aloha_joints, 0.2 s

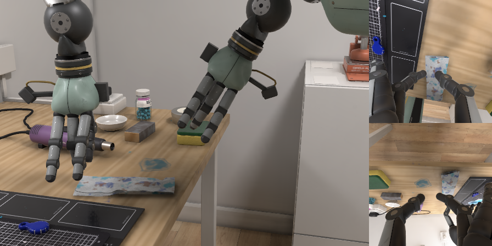R joints 71 -10 -93 112 -83 -47 64, 318 212 115, 32 41 -85, -79 62 1, 23, tips 0 -21 145, 23 102 129, 0 19 147, -23 103 129. L joints 99 84 -118 121 -74 -7 -90, 351 425 69, -4 -2 -100, 81 -58 -2, 16, tips 0 18 145, 23 -96 135, 0 -16 146, -23 -102 129. Torso joints 708. Camera -371 639 366, 82 -48 -31, -50 -86 -1
[1.728, 1.458, -2.068, 2.107, -1.285, -0.120, -1.570, 0.13, 0.000, 0.018, 0.145, 0.023, -0.096, 0.135, 0.000, -0.016, 0.146, -0.023, -0.102, 0.129, 1.236, -0.170, -1.622, 1.950, -1.450, -0.812, 1.109, 0.18, 0.000, -0.021, 0.145, 0.023, 0.102, 0.129, 0.000, 0.019, 0.147, -0.023, 0.103, 0.129, 0.708]

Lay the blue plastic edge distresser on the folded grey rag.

[1.745, 1.525, -2.059, 2.130, -1.311, -0.130, -1.621, 0.13, 0.000, 0.018, 0.145, 0.023, -0.100, 0.131, 0.000, -0.017, 0.147, -0.023, -0.103, 0.129, 1.373, -0.120, -1.663, 2.051, -1.443, -0.707, 1.253, 0.18, 0.000, -0.021, 0.145, 0.023, 0.102, 0.129, 0.000, 0.019, 0.147, -0.023, 0.102, 0.129, 0.708]
